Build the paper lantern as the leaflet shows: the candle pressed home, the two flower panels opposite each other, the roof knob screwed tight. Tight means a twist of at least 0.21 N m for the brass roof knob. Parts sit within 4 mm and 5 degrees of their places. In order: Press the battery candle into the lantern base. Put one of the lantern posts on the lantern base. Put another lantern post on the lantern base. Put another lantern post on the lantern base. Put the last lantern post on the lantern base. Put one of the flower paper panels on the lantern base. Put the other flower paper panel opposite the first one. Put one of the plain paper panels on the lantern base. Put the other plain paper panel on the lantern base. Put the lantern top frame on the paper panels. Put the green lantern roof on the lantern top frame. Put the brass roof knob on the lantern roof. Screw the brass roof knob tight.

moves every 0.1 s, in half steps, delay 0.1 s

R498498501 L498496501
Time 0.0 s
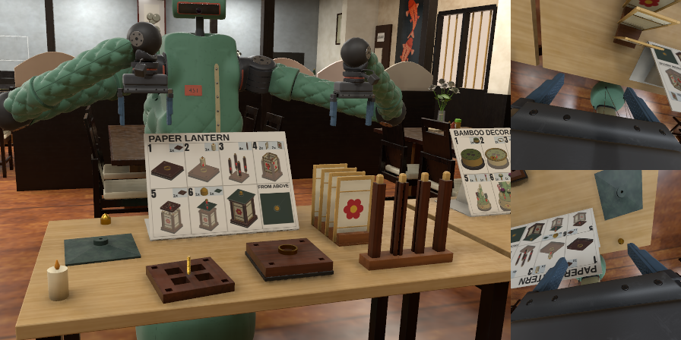C512 R428539584499600500404500471110e321534627 L576542636500600500404500471110e632538736

R498492501 L498492501
R500478503e508486497 L498478501e496486491
R498460504e508466497 L500462503e496468491
R498446504e508456497 L498446504e496456491
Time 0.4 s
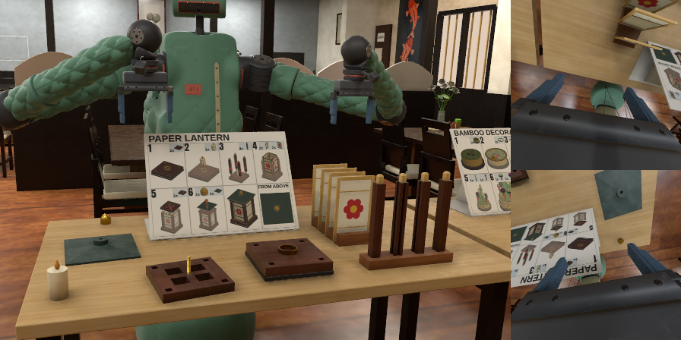C512 R428536584499600500404500471110e322533627 L576539636500600501404500471110e632537736

R497444502e511456494 L498444504e496458488
R498446501e511458494 L498444501e495458486
R498452501e509458496 L498452501e496460488
R498464501e508464497 L498464501e496466491
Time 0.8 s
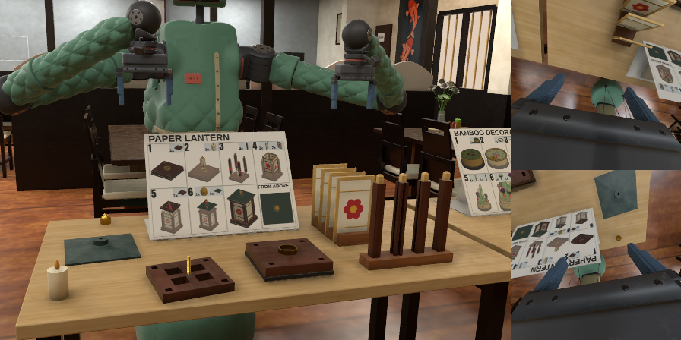C512 R428525584499600500404499471110e322523627 L576528636500600500404500471110e632526736

R498478501e506476498 L498476501e495476494
hold
hold
hold
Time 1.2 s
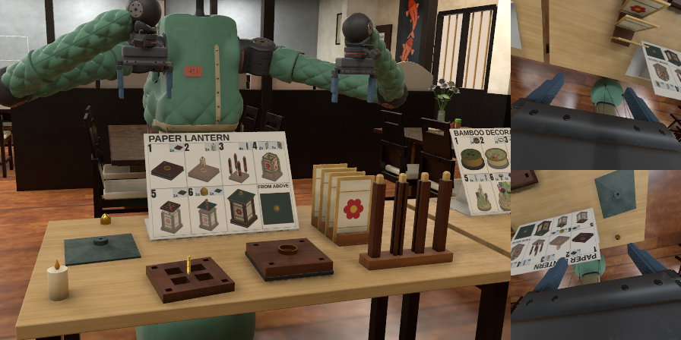C512 R428521584499600500404499471110e321517627 L575524636500600501404500471110e632520736

L498496501
hold
Re502488496
Re495466496
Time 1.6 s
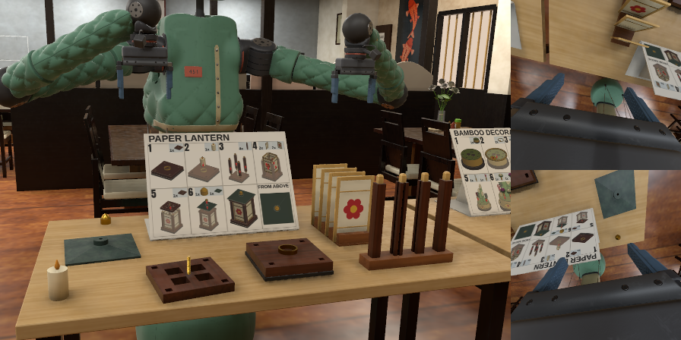C512 R428521584499600500404500471110e321517627 L576524636500600501404500471110e632520736

Re489454498
R500496503e489448498
Re492454499
Re492452499
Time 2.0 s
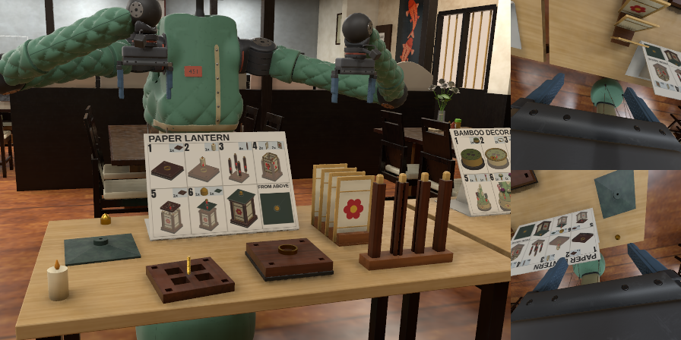C512 R428521584499600500404499471110e318508628 L575524636500600501404500471110e632520736

Re494454499
Re493452500
Re497452500 Le496504488
Re497454500
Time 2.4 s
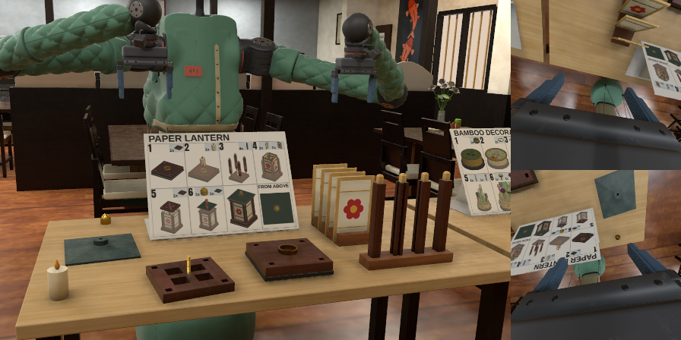C512 R428521584499600500404499471110e314497629 L575524636500600501404500471110e632520736

Re500454500 Le496502491
Re500454500 Le496504491
Re504454499
Re504460499
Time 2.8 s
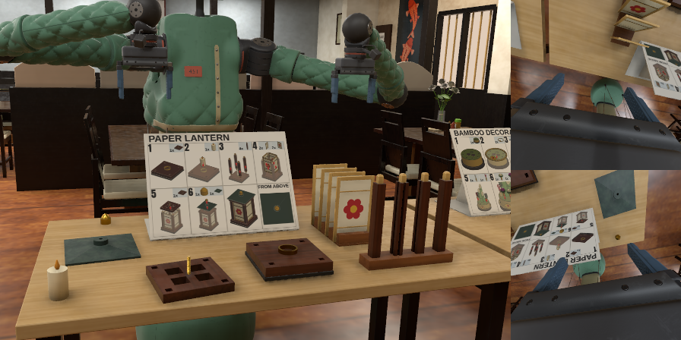C512 R428521584499600500404499471110e312486630 L575524636500600501404500471110e632520736

Re507454500
Re507454500
Re506458501
Re512456499
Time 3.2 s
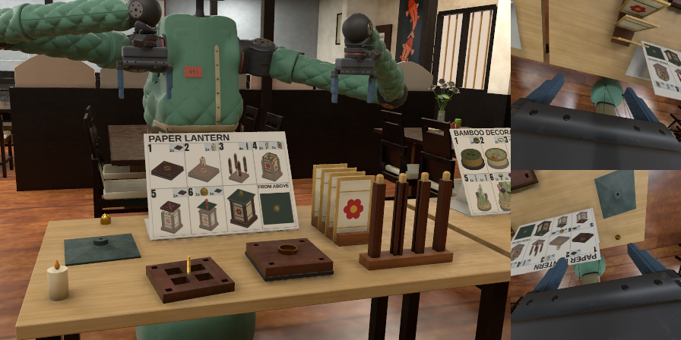C512 R428521584499600500404499471110e311476632 L575524636500600501404500471110e632520736

Re510460500
hold
hold
hold
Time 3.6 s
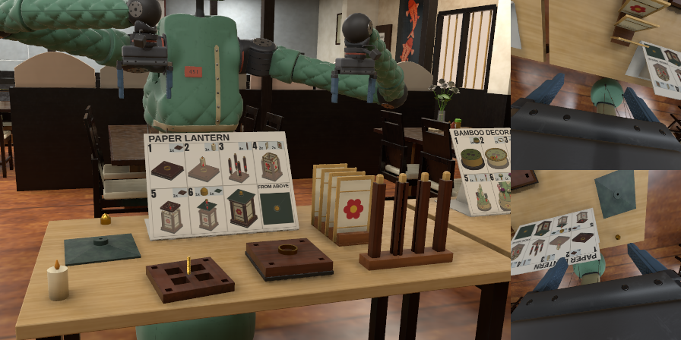C512 R428521584499600500404500471110e311468633 L575524636500600501404500471110e632520736

hold
B502503500
B506507500
B511511500
B515515500
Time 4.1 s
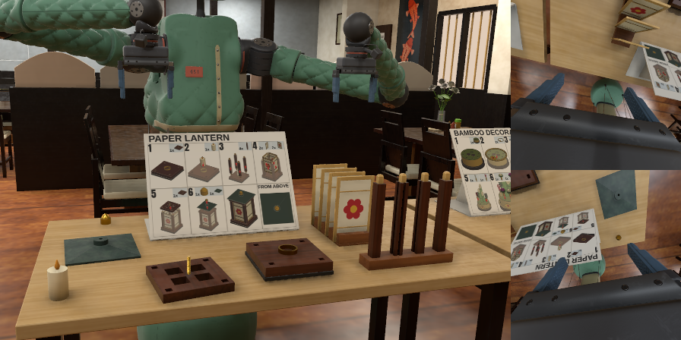C512 R430521583500600500404500471110e313468633 L577524635500600500404500471110e634520735

B519520499
B523524499
B526528500
B528530500
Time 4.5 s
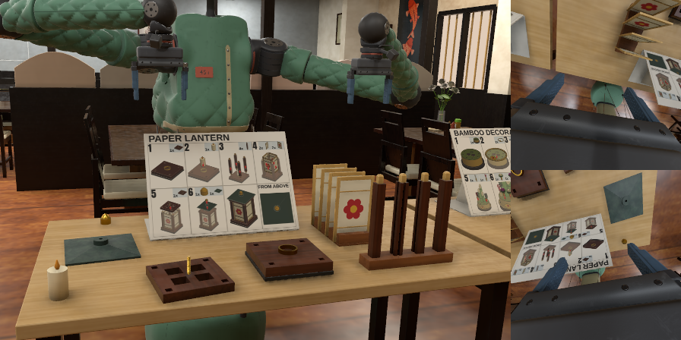C512 R441521577500600500404500471110e323468628 L588524629500600501404500471110e643520730

B531533499
B533534499
B534536500
B535537500
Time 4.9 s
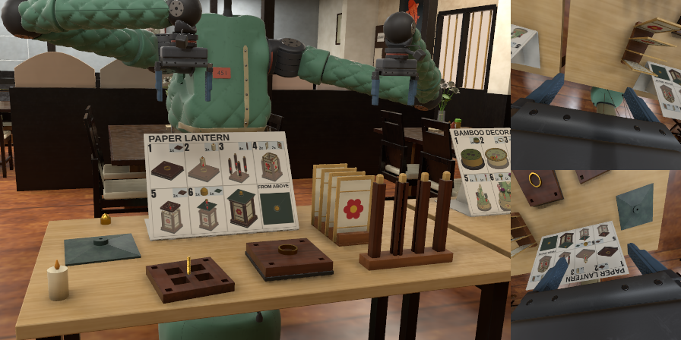C512 R457521569500600500404500471110e338468620 L605524620500600501404500471110e659520721

B534536499
B534536499
B532534500
B531532500
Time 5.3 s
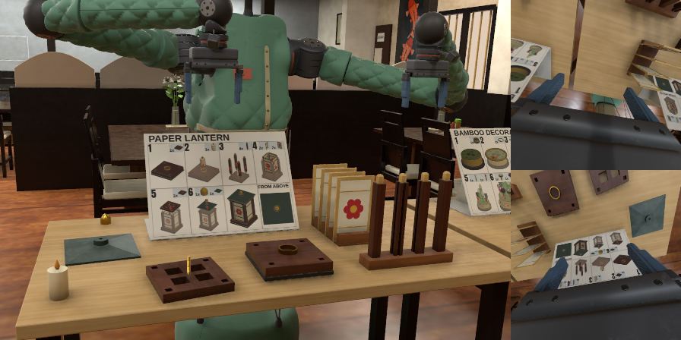C512 R476521560499600500404499472110e357468611 L624525610500600501404500472110e678520712

B529530500
B526528500
B523524499
B520520499
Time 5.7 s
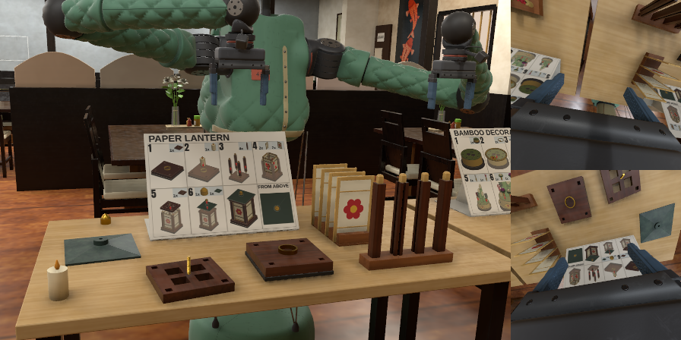C512 R491521552499600500404499472110e373468603 L639525603500600501404500472110e694520704

B515516500
B511512500
B507507500
hold
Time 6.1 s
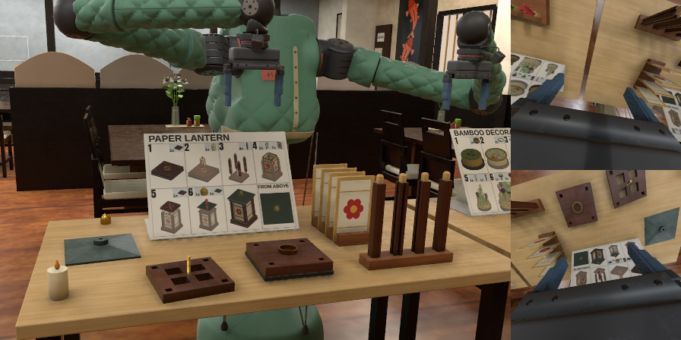C512 R498521548499600500404499472110e381468598 L646524599500600501404500472110e703520699

hold
hold
hold
hold
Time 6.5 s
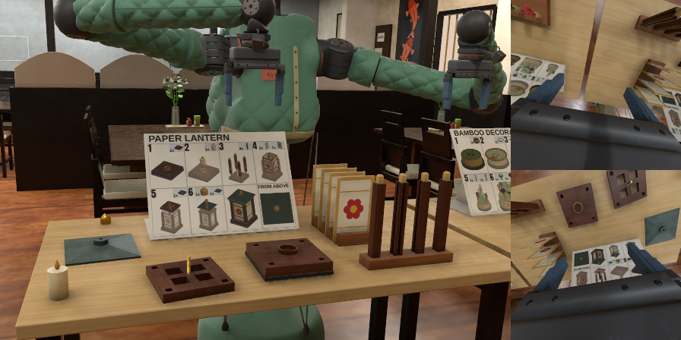C512 R498521548500600500404500472110e382468598 L646524599500600500404500472110e704520698

R499490498
R492482496
R476490488500504500500
R458506477500506500500
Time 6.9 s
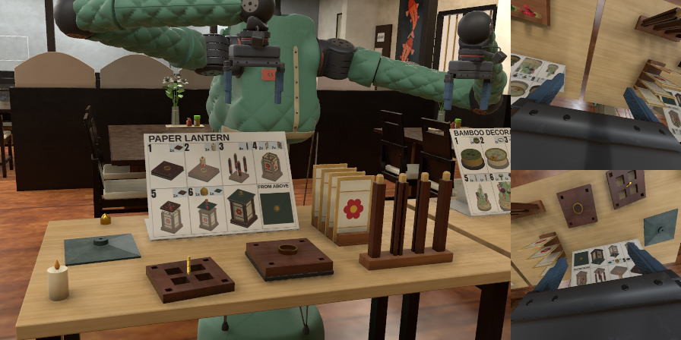C512 R498519547499600500404499472110e382468598 L647524598500600501404500472110e704520698

R437520465500508500500
R422528458500510500491e472520519
R414534454500512500500e467524522
R410536450500512500484e471522521
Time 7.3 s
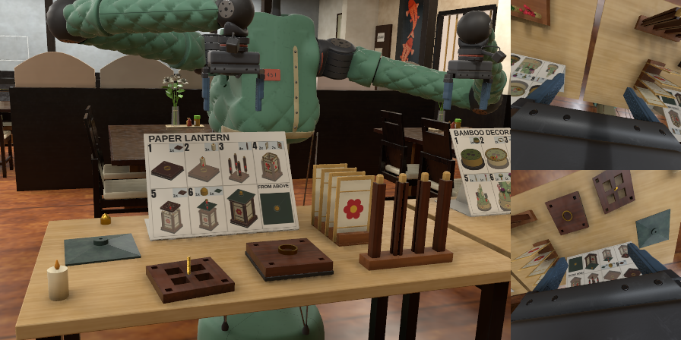C512 R484524539499600501402500478108e376471602 L646524598500600501404500472110e703520698

R414540452498512501500
R420544452498512501493
R421552454500512500500
R423560453500512500493
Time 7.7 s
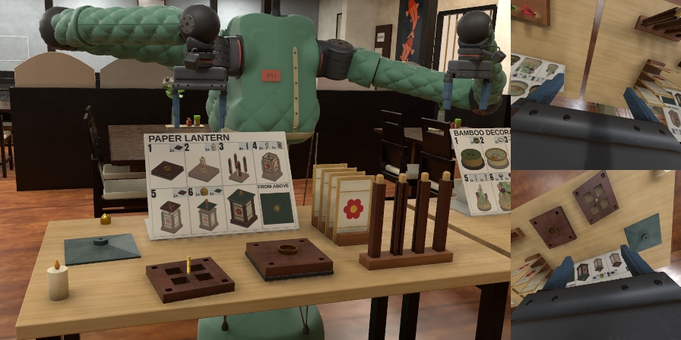C512 R466534528500600501401500487087e368476608 L646524598500600501404500472110e703521698

R420562452497514500500e494524502
R417564449498512501493e497522500
R423558453498512501500e502518496
R425560453498512501497e504524495
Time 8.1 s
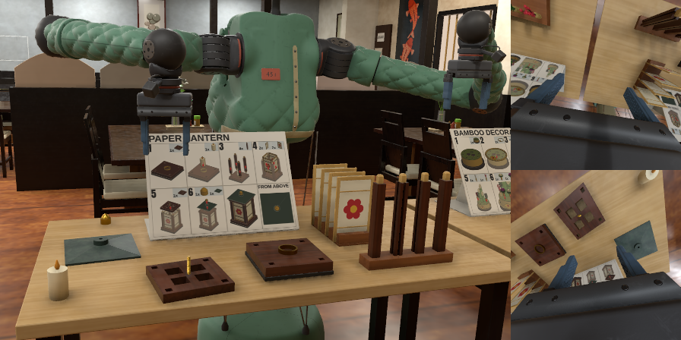C512 R449548517500600501400500496073e364481611 L646524598500600501404500472110e704520698

R429556455497512500500e509520488
R428560456500512500500
R428560454500512500500
R430562450498512501500
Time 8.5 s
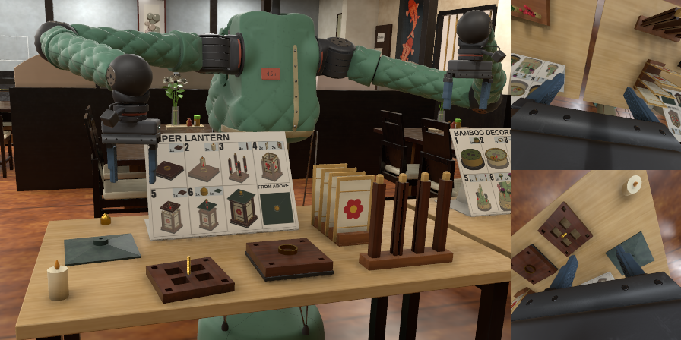C512 R434561507500600501400500505070e363485612 L646524598500600501404500472110e703520699

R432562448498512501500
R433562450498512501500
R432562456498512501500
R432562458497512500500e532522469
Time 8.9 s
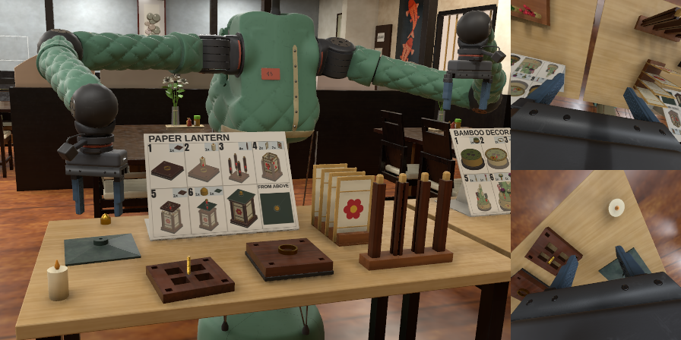C512 R419575496500600501401500514070e366490609 L646524598500600501404500472110e703520699

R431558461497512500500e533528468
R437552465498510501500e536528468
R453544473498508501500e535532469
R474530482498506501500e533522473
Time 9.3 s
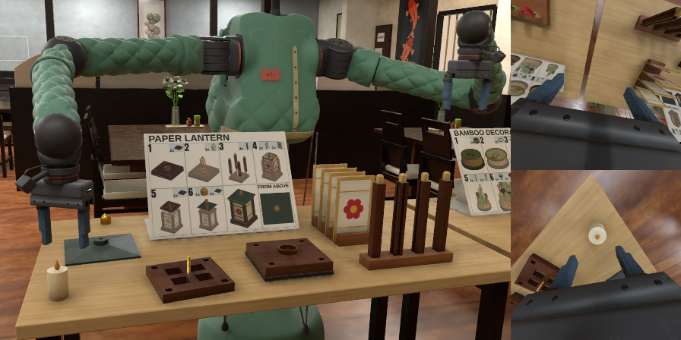C512 R405588488500600501402500522070e370495605 L646524598500600501404500472110e704520699

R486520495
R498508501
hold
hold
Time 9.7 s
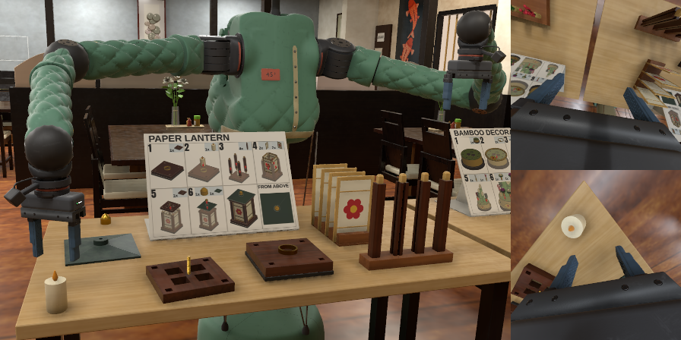C512 R402593486500600501403500524070e372497604 L646524598500600501404500472110e704520699

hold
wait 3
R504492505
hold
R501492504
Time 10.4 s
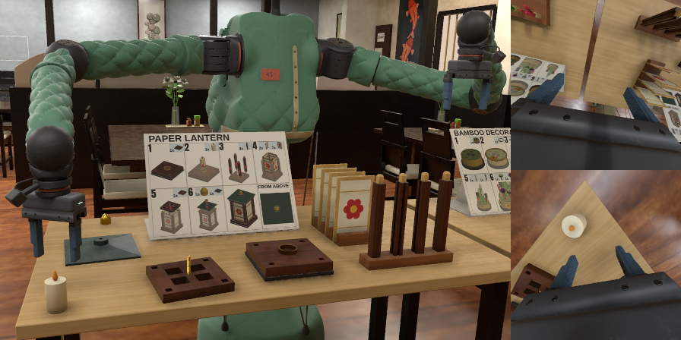C512 R402593486500600500403500524070e372497604 L646524598500600501404500472110e704520699

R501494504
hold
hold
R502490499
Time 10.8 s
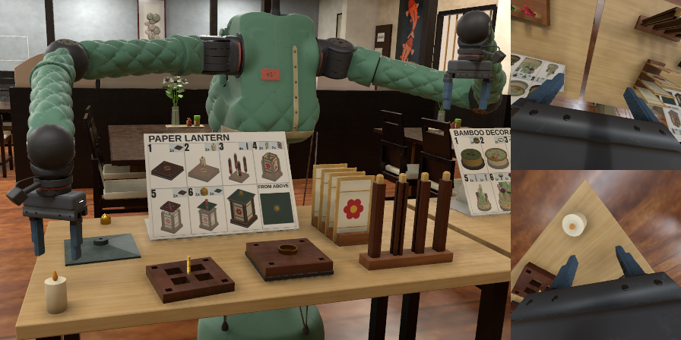C512 R403593487500600500403500523070e372497604 L646524598500600501404500472110e704520699

R503480498500502500500
R509472486500506500500
R515470469500512500500
R517480452500516500500
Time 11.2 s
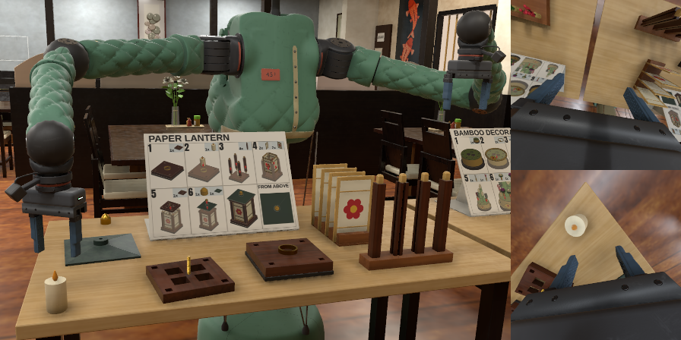C512 R403590485500600501403500525070e372496603 L646524598500600501404500472110e704520699

R515496444500518500500
R511510452500516500500
R507514465498512501500
R502512479498508501500
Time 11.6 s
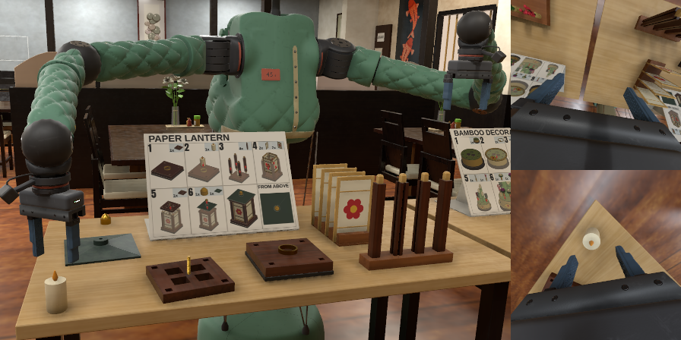C512 R406589474500600501407500537070e383499595 L646524598500600501404500472110e703520699

R500506493
R500504500
hold
hold
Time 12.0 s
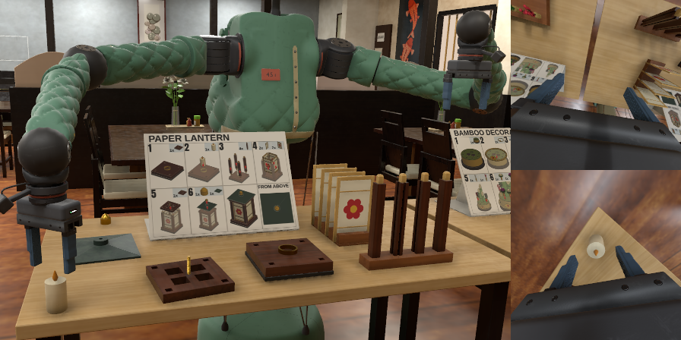C512 R406592471500600501408500540070e387501592 L646524598500600501404500472110e704520699

hold
R502498503
R501508504
R501524504
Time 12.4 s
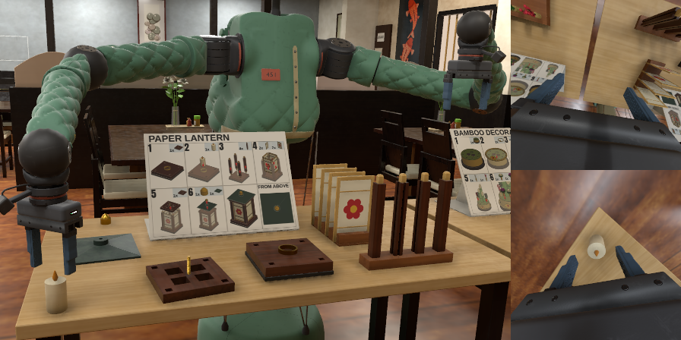C512 R406593471500600501408500540070e388501592 L646524598500600501404500472110e704520699

R501546504
R500560503
R499556506
R504534505
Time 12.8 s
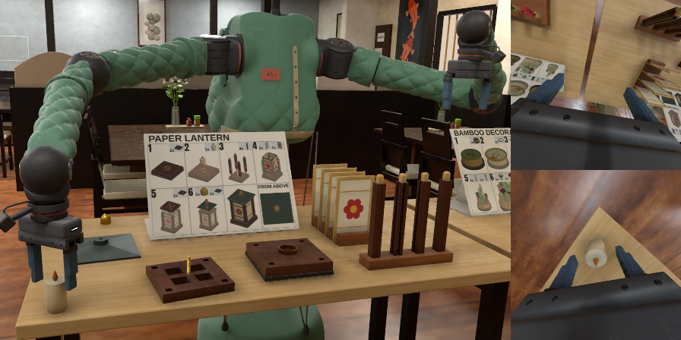C512 R406602471500600501408500540070e390506591 L646524598500600501404500472110e704520699

R501512504
R501500504
hold
R501494504500500500460
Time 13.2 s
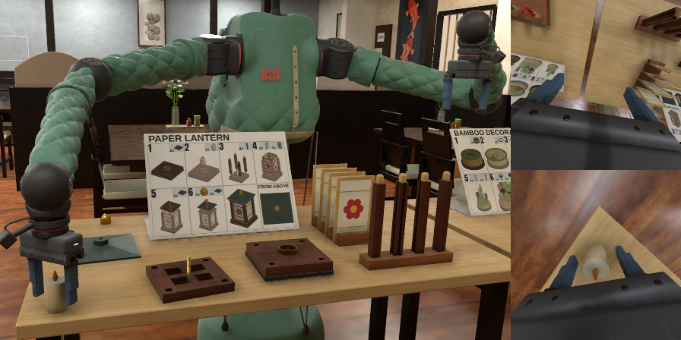C512 R406607471500600501408500540070e391509591 L646524598500600501404500472110e704520699

R502496503500500500460
R501496502500500500460
R502496503498500501460
R501494504498500501490
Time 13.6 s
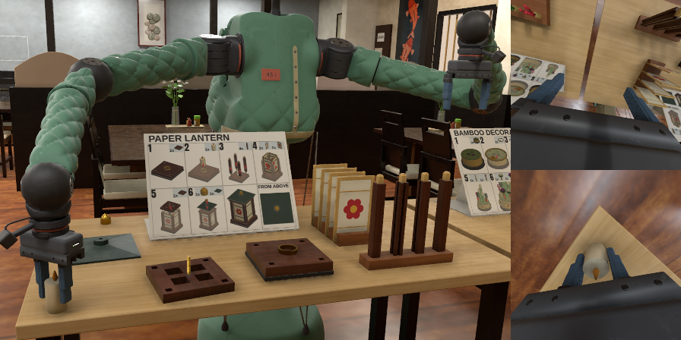C512 R406608471500600501408500540037e391509591 L646524598500600501404500472110e704520699

R501494504500500500490
R500492503500500500490
R501482502
R504470502
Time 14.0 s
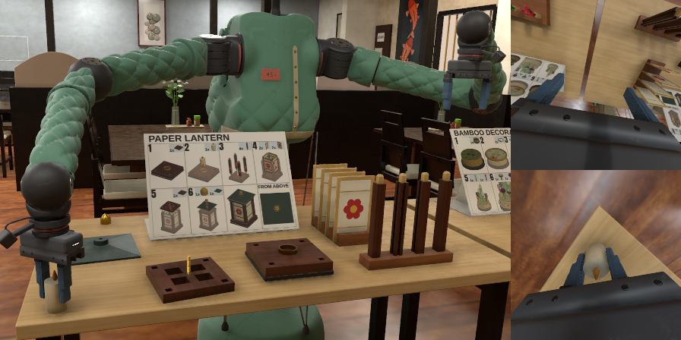C512 R406607471500600501408500540037e391509591 L646524598500600501404500472110e704520699

R508454507
R516444511e505478494
R537448523e499476498
R561458535e496480501
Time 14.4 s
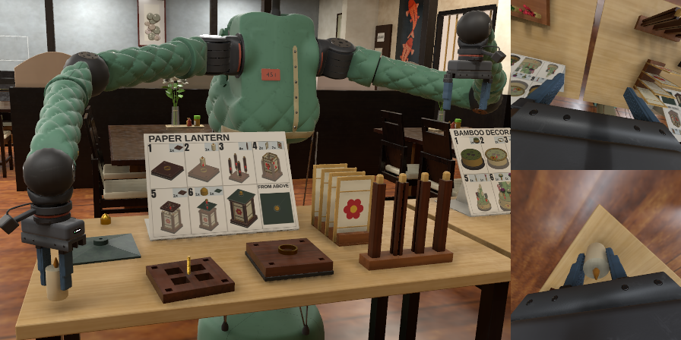C512 R407600472500600500408499540037e388504592 L646524598500600501404500472110e704520699

R581466545e497484500
R595468547e502486499
R596470546e510486493
R595472544
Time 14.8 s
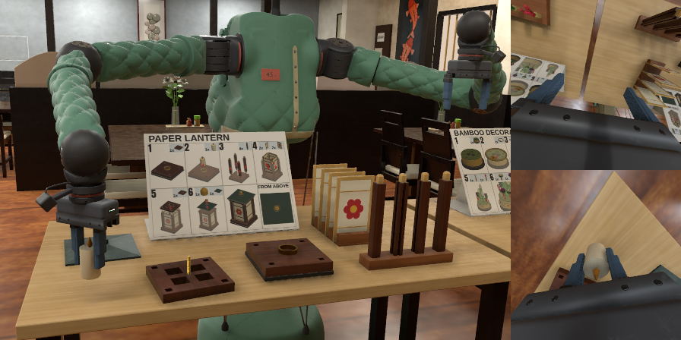C512 R423593480499600500408500540037e383498595 L646524598500600501404500472110e704520699

R593472545
R595474551
R593474551
R594476550
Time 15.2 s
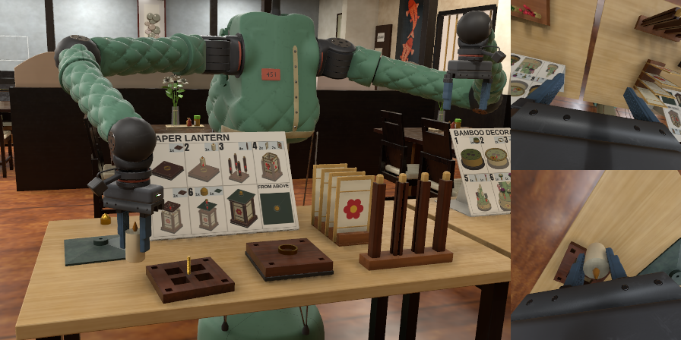C512 R443588489499600500408499540037e382494595 L646524598500600501404500472110e704520699

R597480550e531492477 Le496504488
R601484552e535492477
R601488555e538498474
R601492555e543500471
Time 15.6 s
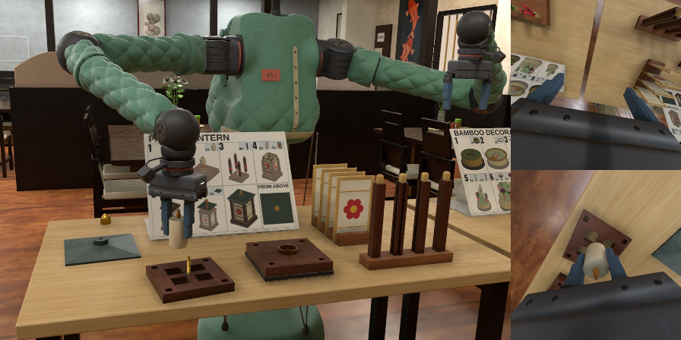C512 R463584500499600500408499540037e385492593 L646524598500600501404500472110e704520699

R601500555
R597504553
R591504552
R589508556
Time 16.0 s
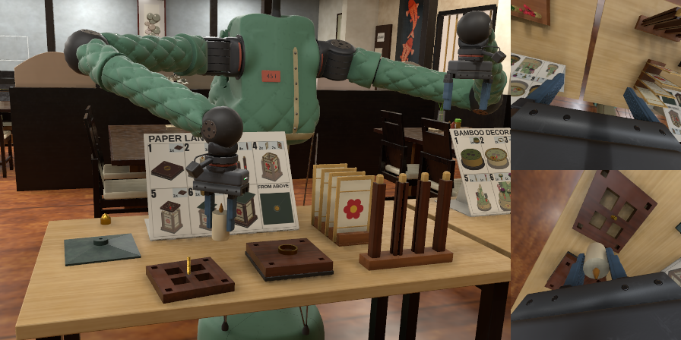C512 R484584511499600500408499540037e391491589 L646524598500600501404500472110e704520698

R591510559e556510471
R592508556e561508468 Le494506492
R595504554e563508468
R593508551e568516467 Le495514486
